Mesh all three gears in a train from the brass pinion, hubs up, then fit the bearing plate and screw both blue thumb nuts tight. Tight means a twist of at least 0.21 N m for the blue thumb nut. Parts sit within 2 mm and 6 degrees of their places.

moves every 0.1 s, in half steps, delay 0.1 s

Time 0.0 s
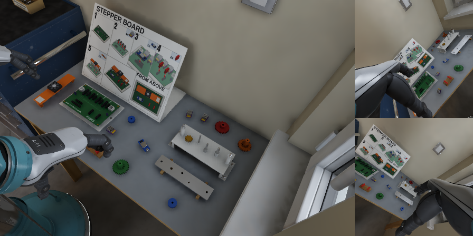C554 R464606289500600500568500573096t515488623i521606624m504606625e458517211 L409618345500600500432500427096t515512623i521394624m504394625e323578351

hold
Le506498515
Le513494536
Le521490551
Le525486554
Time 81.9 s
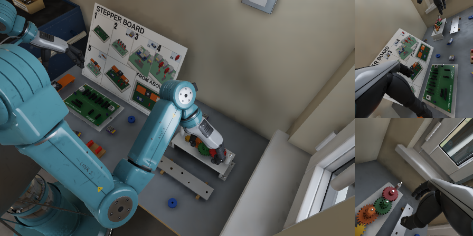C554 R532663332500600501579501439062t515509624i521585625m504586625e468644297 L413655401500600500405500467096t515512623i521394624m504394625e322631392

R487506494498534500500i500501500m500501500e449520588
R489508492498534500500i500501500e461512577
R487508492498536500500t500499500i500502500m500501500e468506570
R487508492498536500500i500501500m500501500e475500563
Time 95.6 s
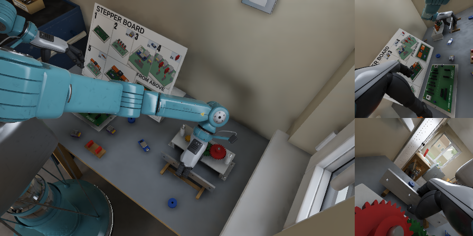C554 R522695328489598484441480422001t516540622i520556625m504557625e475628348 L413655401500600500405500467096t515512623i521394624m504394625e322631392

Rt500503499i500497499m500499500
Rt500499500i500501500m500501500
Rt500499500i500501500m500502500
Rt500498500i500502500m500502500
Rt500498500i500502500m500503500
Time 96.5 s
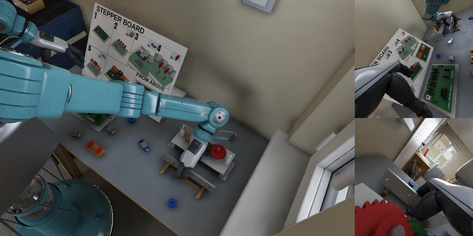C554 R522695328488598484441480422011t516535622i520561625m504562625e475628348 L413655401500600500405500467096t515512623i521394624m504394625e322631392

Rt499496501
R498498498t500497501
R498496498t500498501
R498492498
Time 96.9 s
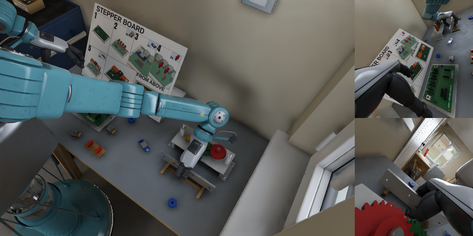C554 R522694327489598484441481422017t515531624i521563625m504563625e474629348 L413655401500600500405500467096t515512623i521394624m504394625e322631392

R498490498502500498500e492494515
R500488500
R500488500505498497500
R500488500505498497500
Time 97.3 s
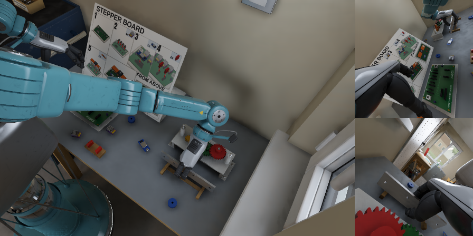C554 R522692327490599486441483421017t515531624i521563625m504563625e472628351 L413655401500600500405500467096t515512623i521394624m504394625e322631392

R500488500505498497500e488494514
R500488500505498497500
R500488498507498495500
R501488496507498495500
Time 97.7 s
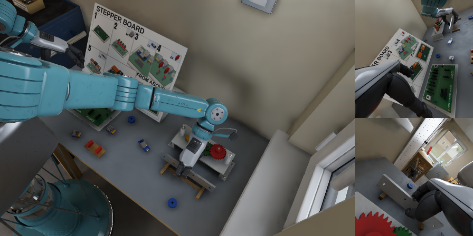C554 R522690327493599490442488420017t515531624i521563625m504563625e470627354 L413655401500600500405500467096t515512623i521394624m504394625e322631392

R498488498507498495500
R498488500509498493500
R498488500511496494500
R498490500509496495500
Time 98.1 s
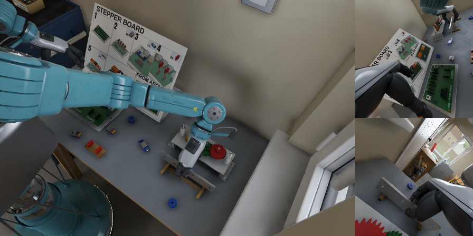C554 R522687327498600497443496418017t515531624i521563625m504563625e466627355 L413655401500600500405500467096t515512623i521394624m504394625e322631392

R500494498505498495500
hold
hold
Rt500499500i500501500m500501500
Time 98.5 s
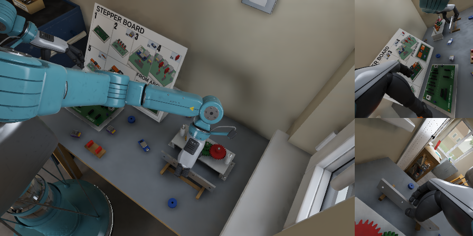C554 R522686327500600499444500417017t515531624i521563625m504563625e464627356 L413655401500600500405500467096t515512623i521394624m504394625e322631392

R497500495t500493500i500507500m500507500
R495500493502500500500t500496500i500503500m500503500
R494500489t500493500i500507500m500507500
R492500487t500498500i500502500m500502500
R490500486t500493500i500507500m500507500
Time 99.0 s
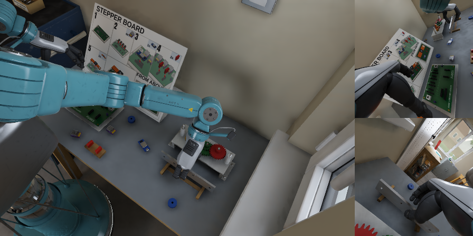C554 R521686325500600500444500417030t515524624i521569625m504569625e463628356 L413655401500600500405500467096t515512623i521394624m504394625e322631392

R488502486t500489500i500511500m500511500
R492502487t500488500i500512500m500512500
R494500489
R495498491
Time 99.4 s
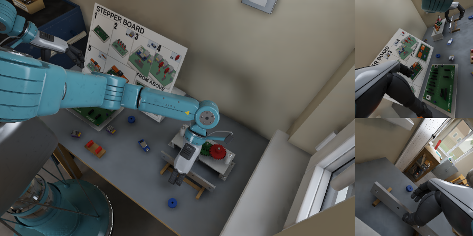C554 R519686322500600500444500417052t515514624i521581625m504581625e461629355 L413655401500600500405500467096t515512623i521394624m504394625e322631392

R493500493
R493500493
R495500493
R497502495
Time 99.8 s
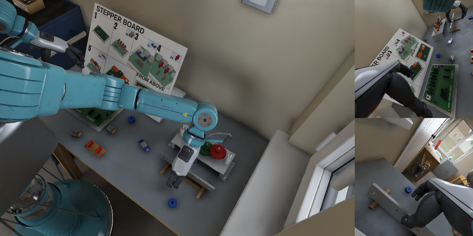C554 R518686321500600500444500417057t515511624i521583625m504583625e460630355 L413655401500600500405500467096t515512623i521394624m504394625e322631392

R497502495
hold
R498498498
hold
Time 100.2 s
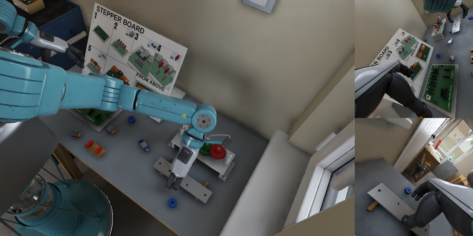C554 R517686320500600500444500417057t515511624i521583625m504583625e460630355 L413655401500600500405500467096t515512623i521394624m504394625e322631392

hold
hold
R502504500
R502508502
R503512505
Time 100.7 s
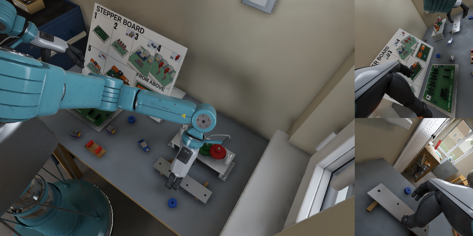C554 R517687320500600500444500417057t515511624i521583625m504583625e460630355 L413655401500600500405500467096t515512623i521394624m504394625e322631392

R503514507
R503516507
R501518504
R502518502
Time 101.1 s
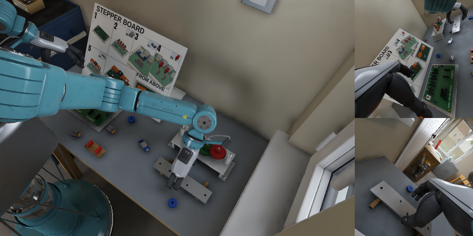C554 R518690321500600500444500417057t515511624i521583625m504583625e461631354 L413655401500600500405500467096t515512623i521394624m504394625e322631392

R502518502
R500514500
R500512498
R500508498
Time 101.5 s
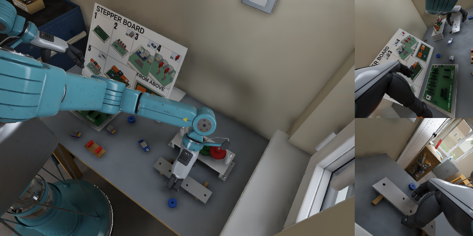C554 R518693321500600500444500417057t515511624i521583625m504583625e461631353 L413655401500600500405500467096t515512623i521394624m504394625e322631392

R500506500
hold
R500502500
hold
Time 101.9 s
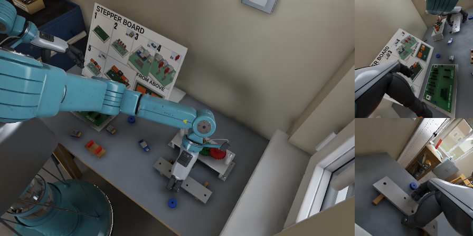C554 R518694321500600500444500417057t515511624i521583625m504583625e461631353 L413655401500600500405500467096t515512623i521394624m504394625e322631392

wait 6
Rt500501500i500498500m500498500
R502502502t500504500i500497500m500497500
Ri500498500m500499500
Rt501508500i500496500m500498500
Rt500501500i500499500m500499500
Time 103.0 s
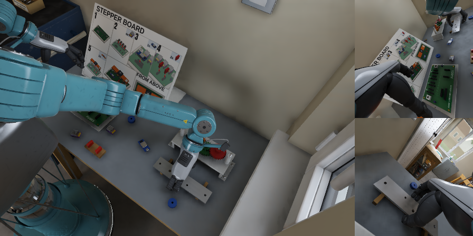C554 R518695321500600500444500417051t515514624i521580625m504581625e462631353 L413655401500600500405500467096t515512623i521394624m504394625e322631392

Rt500504500i500496500m500497500
Rt500507499i500495500m500496499
Rt500509499i500494500m500496499
Rt500509499i500494500m500496500
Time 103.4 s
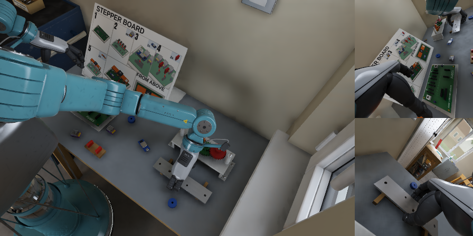C554 R518695322500600500444500417042t515520624i521576625m504577625e462631353 L413655401500600500405500467096t515512623i521394624m504394625e322631392

Rt500498500i500501500m500501500
Rt500502500i500498500m500500501
Rt500506499i500495499m500499500
Rt501510499i500493499m500497500
hold
Ri500493499m500497499
Rt501509498
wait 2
R500498500
R500496500
R500492500
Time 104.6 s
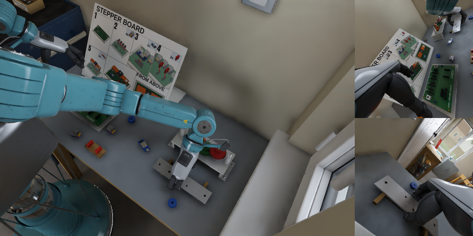C554 R518695321500600500444500417040t515521624i521575625m504576625e462631353 L413655401500600500405500467096t515512623i521394624m504394625e322631392

R500490500
R500490500
R500490500
R500490500
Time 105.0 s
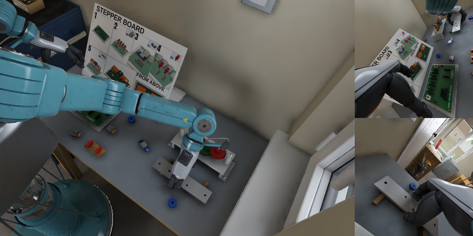C554 R518693321500600500444500417040t515521624i521575625m504576625e461631353 L413655401500600500405500467096t515512623i521394624m504394625e322631392

R500492500
hold
hold
hold
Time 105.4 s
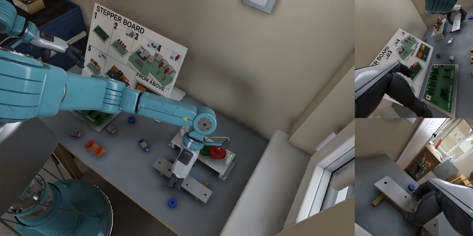C554 R518692321500600500444500417040t515521624i521575625m504576625e461631353 L413655401500600500405500467096t515512623i521394624m504394625e322631392

R500492500500494500500
R500486502500488500500
R500476502500482500500
R500470502500476500500
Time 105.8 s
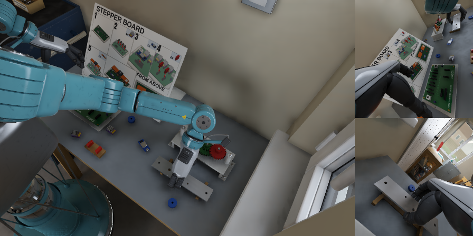C554 R518689322500600500450500413040t515521624i521575625m504576625e459631354 L413655401500600500405500467096t515512623i521394624m504394625e322631392

R500460500498468500500
R500454500498462500500e461518488
R500450500500460500500e462530470
R500450500500460502500e468534459
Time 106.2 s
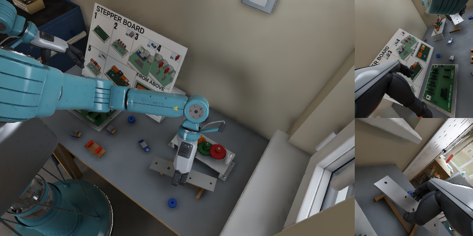C554 R518680322500600500474500403040t515521624i522575625m504576625e451634352 L413655401500600500405500467096t515512623i521394624m504394625e322631392

R500452500500462502500e474532454
R502454502500462500500e481532449
R502456502500460500500e486532443
R500460500500460500500e493532438
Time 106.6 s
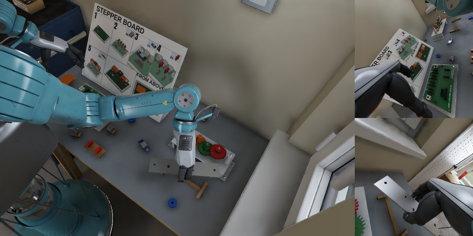C554 R518670322500600499503499400040t515521624i522575625m504576625e447641341 L413655401500600500405500467096t515512623i521394624m504394625e322631392

R502470500500460500500e497530435
R501480504502460500500e502526432
R505490507502460502500e506522428
R507496509500462500500e509518426
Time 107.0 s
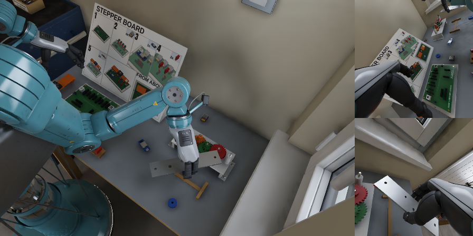C554 R519665323500600500533500406040t515521624i522575625m504576625e447647327 L413655401500600500405500467096t515512623i521394624m504394625e322631392

R509500509500462500500e513514427
R508500511500460500500e509510439
R510500514502460500500
R512498514502460500500
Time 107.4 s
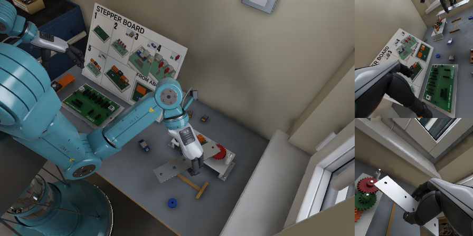C554 R521665326500600499559499419040t515521624i522575625m504576625e448649314 L413655401500600500405500467096t515512623i521394624m504394625e322631392

R512498514500462500500
R514500516500462500500e508500459
R514502518502460500500
R514500518502460500500
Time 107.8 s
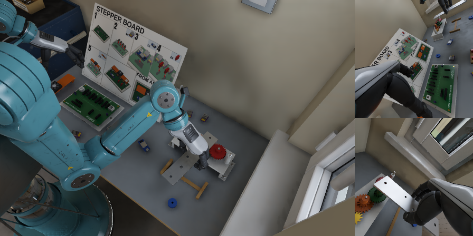C554 R524665329500600499579500439040t515521624i522575625m504576625e449649307 L413655401500600500405500467096t515512623i521394624m504394625e322631392

R511500520500460500500
R511500520500460500500
R513498520500460500500e515498468
R516496518500460500500
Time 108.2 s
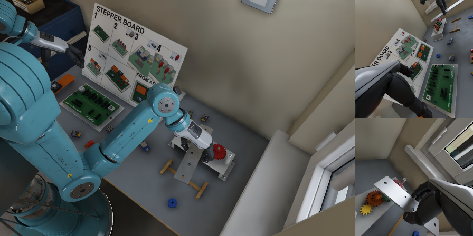C554 R526665333500600499594500465040t515521624i522575625m504576625e451649301 L413655401500600500405500467096t515512623i521394624m504394625e322631392

R515498520502460500500e531490450
R515500520502462500500e541482437
R514500518500462500500
R514498518500460500500
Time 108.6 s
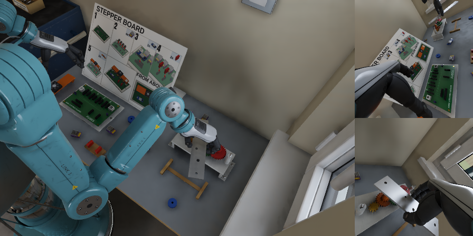C554 R529665337500600499600500494040t515521624i522575625m504576625e458646290 L413655401500600500405500467096t515512623i521394624m504394625e322631392

R513498520502460500500e525486469
R513500520502460500500
R514500518502460500500
R514498516500460500500
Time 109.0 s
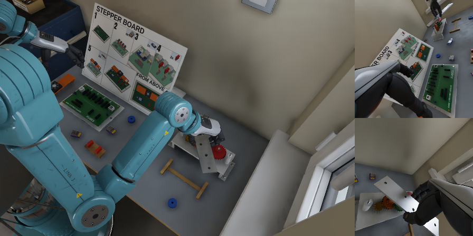C554 R532666342500600500597500523040t515521624i522575625m504576625e464643284 L413655401500600500405500467096t515512623i521394624m504394625e322631392

R512498516500462500500
R512498516502462500500
R510500514502460500500
R508500511500460500500
